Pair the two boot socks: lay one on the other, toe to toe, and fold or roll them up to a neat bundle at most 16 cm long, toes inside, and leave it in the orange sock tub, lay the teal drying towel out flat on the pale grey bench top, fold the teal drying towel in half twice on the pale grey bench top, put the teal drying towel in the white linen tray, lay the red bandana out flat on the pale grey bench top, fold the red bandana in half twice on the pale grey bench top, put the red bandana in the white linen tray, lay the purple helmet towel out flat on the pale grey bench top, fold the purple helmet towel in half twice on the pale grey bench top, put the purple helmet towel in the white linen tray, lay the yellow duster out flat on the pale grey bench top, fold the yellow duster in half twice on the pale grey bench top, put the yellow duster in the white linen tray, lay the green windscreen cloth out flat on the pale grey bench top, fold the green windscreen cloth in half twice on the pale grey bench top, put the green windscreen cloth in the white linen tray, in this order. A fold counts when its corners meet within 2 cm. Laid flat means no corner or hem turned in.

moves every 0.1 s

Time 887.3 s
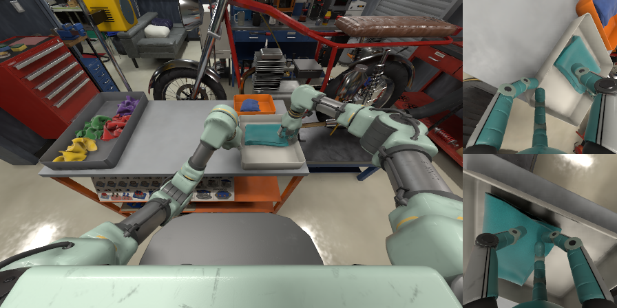C552 R564637386501599517488517402022t500466647i510506647m490505646e593568314 L500621357515587548527450582043t500564647i510494647m489494647e452618297 E500552

R508469484521490500500
R512474478522490500500
R516479472522490500500
R520484465522490500500
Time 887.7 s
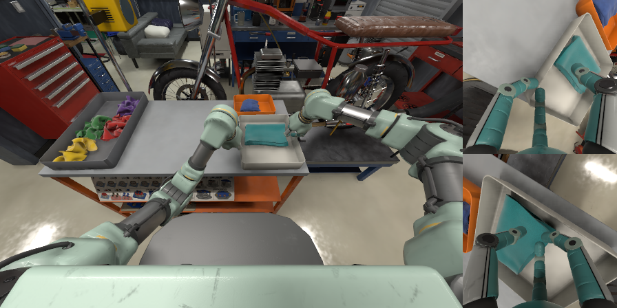C552 R568630381499593538497538407022t500466647i510506647m490505646e610566302 L500621357515587548527450582043t500564647i510494647m489494647e452618297 E500552

R523486462521490499500
R521490464517492500500
R516493472513494500500
R509496483
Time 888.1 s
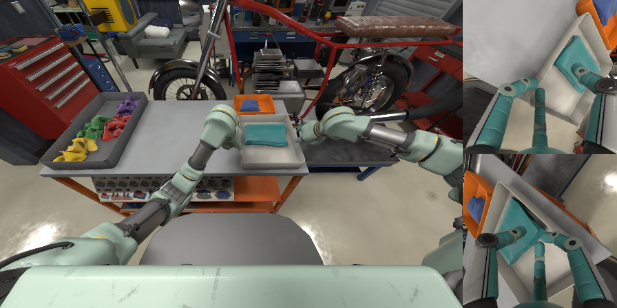C552 R575626370495582557506557418022t500466647i510506647m490505646e624567286 L500621357515587548527450582043t500564647i510494647m489494647e451618297 E500552

R504498492
R500499497501499500500
hold
hold
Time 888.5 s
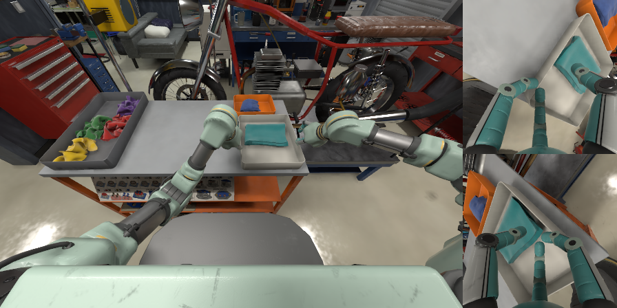C552 R576626369494581558507558419022t500466647i510506647m490505646e627567283 L500621357515587548527450582043t500564647i510494647m489494647e452618297 E500552

hold
B502502500
B507509500
B514519500
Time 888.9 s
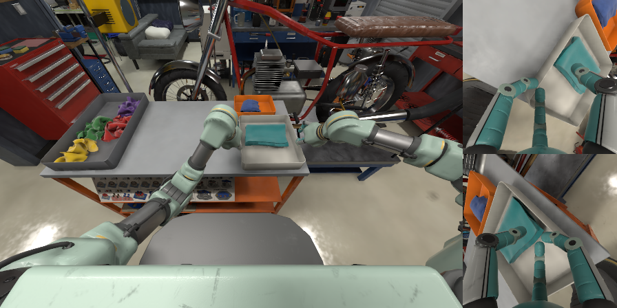C552 R575626369494581558507559419022t500466647i510506647m490505646e626567284 L499621358515586548528450582043t500564647i510494647m489494647e451618298 E500552

B521530500
B528539500
B534546500
B538552500
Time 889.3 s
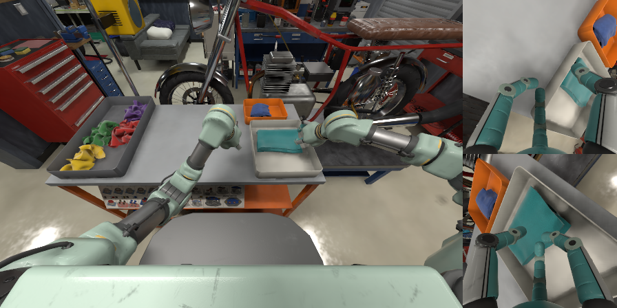C552 R574626370494581558507559419022t500466647i510506647m490505646e625567285 L499621358515587548527450582043t500564647i510494647m489494647e450618298 E500552

B540555500
B540556500
B540555500
B538553500
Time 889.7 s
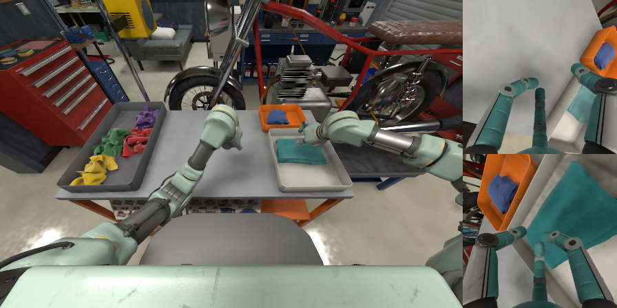C552 R576626369494581558507558419022t500466647i510506647m490505646e630567281 L500621357515587548527450582043t500564647i510494647m489494647e455618295 E500552

B534547500
B529540500
B523532500
B516522500
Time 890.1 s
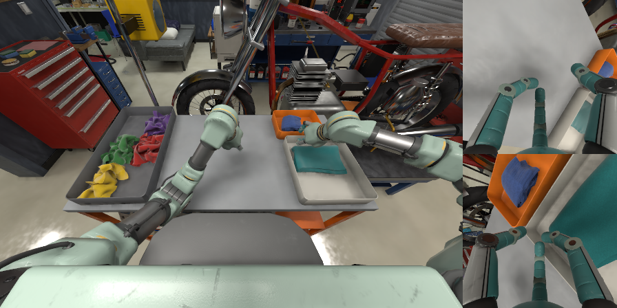C552 R576626368495581558508558419022t500466647i510506647m490505646e628567282 L501621357516587548527450582043t500564647i510494647m489494647e453618296 E500552

B508511500
R503498497
hold
hold
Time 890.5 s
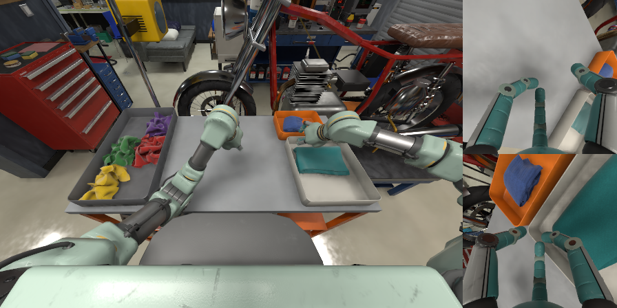C552 R576625368494581558507559419022t500466647i510506647m490505646e627567283 L500621357515586548527450582043t500564647i510494647m489494647e452619297 E500552

hold
hold
hold
hold
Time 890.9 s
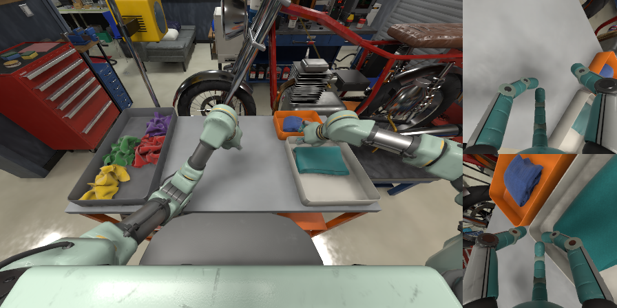C552 R576626369494581558508558419022t500466647i510506647m490505646e627567283 L500621357515587548527450582043t500564647i510494647m489494647e452618297 E500552

hold
hold
hold
hold
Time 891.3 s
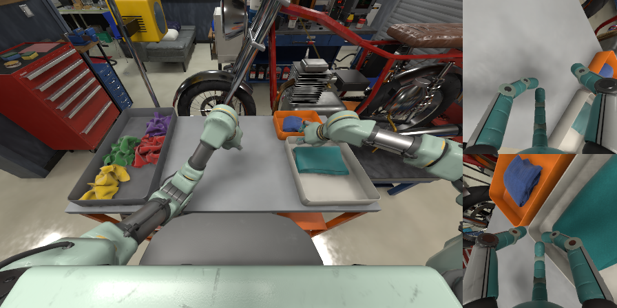C552 R576626369494581558507559419022t500466647i510506647m490505646e627567283 L500621357515587548527450582043t500564647i510494647m489494647e451618297 E500552

hold
R494496496499503502500t500505500i505503500m495503500 L489495498499497499500t500490500i505497500m495497500e491496505
R490494493498507504500t500501500i518511500m482511500 L479492497497493499500t500477500i526485500m475485500e479492511
R484491488496512507500t500492500i525514500m475515500 L465489496495489498500e458482520
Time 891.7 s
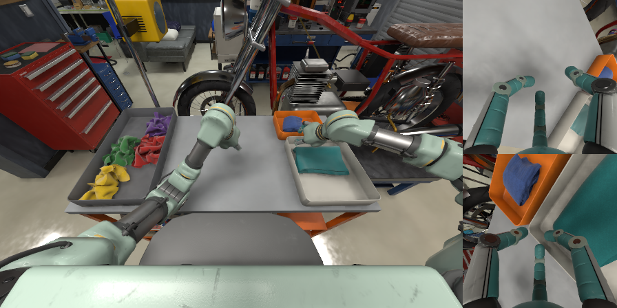C552 R574625368494582557502558418034t500468647i519511647m481511647e626567283 L497620357514587547523451584051t500549647i522488648m478487648e449618298 E500552

R479490484494516509500i521512500 L454488496494485498500e437470527
R475488482493518511500t500492500 L446488497493483497500e424459528
R474487481493519511500 L443488498492482497500i503498499e422453524
R474487481493519511500 L442489498491482497500e427452517
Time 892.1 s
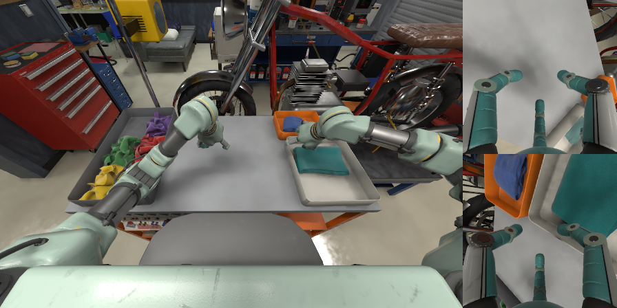C552 R567622362495585552479550416066t500459647i536520647m465520647e625566286 L480617357508590542506457590066t500541647i536480647m465479647e427607306 E500552

R476488481493519511500 L443490499491482497500e433453509
R477488482493519512500 L444491499491482497500e438455503
R477488482493519512500 L444491500491481496500e443458497
R477489482493519512500 L445492500492481496500e452466493
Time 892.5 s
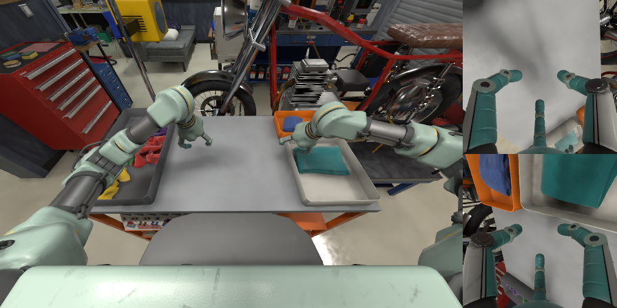C552 R560618357494588547456540420067t500459647i536520647m464521647e623564290 L462615357503594535485466593066t500541647i536479646m464479647e406591309 E500552

R477490482493519511500 L446494499492481497500e460475489
R477490483493519511500 L447496499492482497500
R477489483493519511500 L447497499493482497500
R477489483492519512500 L447498500494481496500
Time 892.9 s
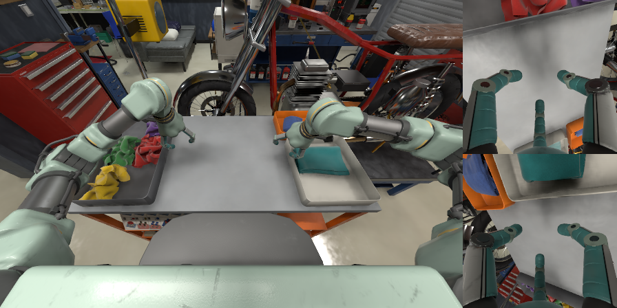C552 R553616351493591541435527429067t500459647i536520647m464521647e620562294 L445614357500596527465475590066t500541647i536479646m464479647e393584304 E500552

R478490483492519512500 L448499501496480497500
R478490483492519512500 L448500503496479497500e477496483
R478491483492518511500 L448501504497479497500e480498483
R479490482492518511500 L447502504497479497500e482499483
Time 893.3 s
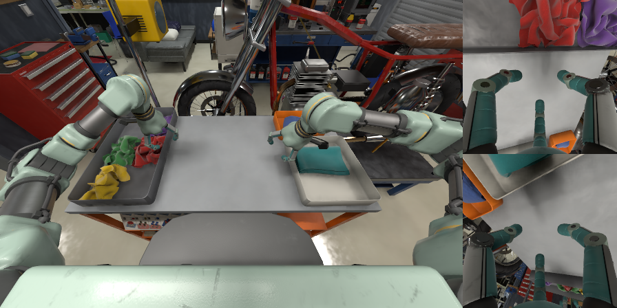C552 R546613346489593535419512443067t500459647i536520647m464521647e617559297 L428614358498597522444481581066t500541647i536479646m464479647e384581298 E500552

R479490482492519511500 L446503504497479497500e483498484
R479490482492519512500 L446504504497479496500e485498485
R479491483492519512500 L446505504497479496500e487499487
R480491484492518512500 L447506505497479497500
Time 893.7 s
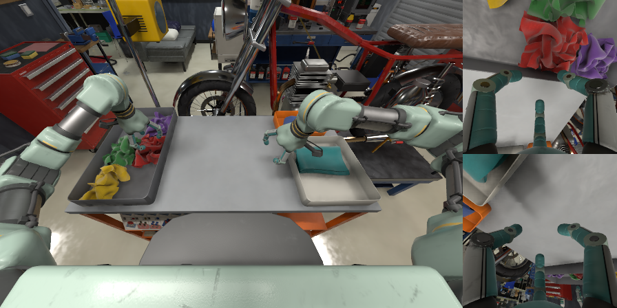C552 R540611341484594530409498459067t500459647i536520647m464521647e615557300 L413616360498598519428486568066t500541647i536479646m464479647e378581292 E500552

R481491485492518511500 L449506505497479497500
R484493487493515509500 L457506504497483498500
R488495489495512507500 L467505503498487498500
R493497493497507504500 L481503501499492499500
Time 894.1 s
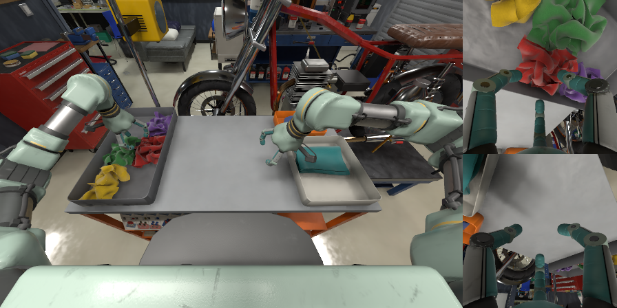C552 R534608336479594526404484478067t500459647i536520647m464521647e614555302 L397618362498599514415491551066t500541647i536479646m464479647e375580290 E500552

L491501500
R500498498
hold
R501498499500500501500 L501498499
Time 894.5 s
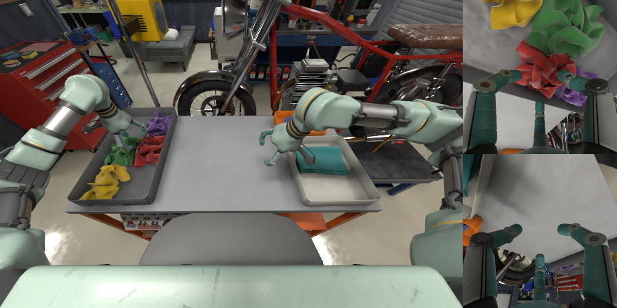C552 R533608336478594526404483480067t500459647i536520647m464521647e613554302 L395619362498599514413491549066t500541647i536479646m464479647e375580289 E500552

hold
hold
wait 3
R502500499 L502498499
L503498499
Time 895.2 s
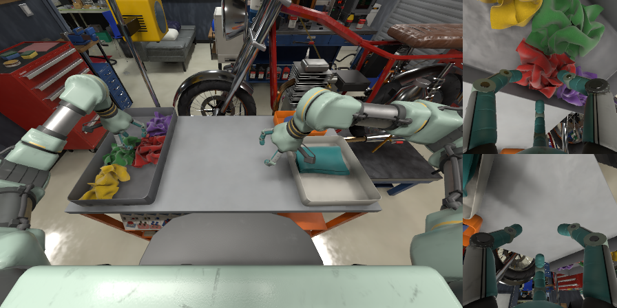C552 R533608336477594526404482480067t500459647i536520647m464521647e614555302 L395618362497599514413491549066t500541647i536479646m464479647e375580289 E500552

hold
hold
hold
hold
L498498504501504501500t500491499i493504500m508505499
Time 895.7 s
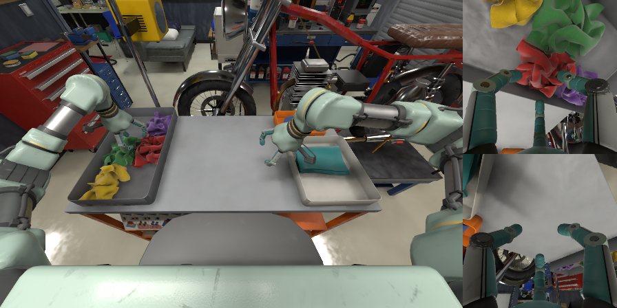C552 R533608336477594526404482480067t500459647i536520647m464521647e614555301 L396618362497599514413491549066t500541647i536479646m464479647e375580289 E500552

L495498509501508502500t500488499i490506500m511506499
L491499516502513503500t500489500i490506500m510506500
L489501521503516504500t500495499i493504498m507504498
L489504524504519505500t500498500i498501500m502501500
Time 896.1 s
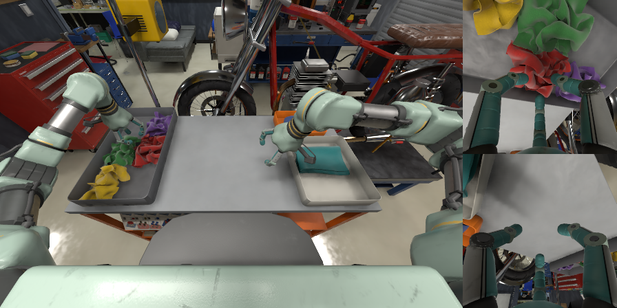C552 R533608336477594526404482480067t500459647i536520647m464521647e614555301 L393619368497599517422487561042t500529646i525486646m476486646e377581292 E500552

L490506524504520506500t500495499i494504498m506504498
L491508524504521506500t500488496i486508494m514508494
L492509524504521506500t500498499i497502499m503502499
L493511523504521506500t500505501i504497502m495497502
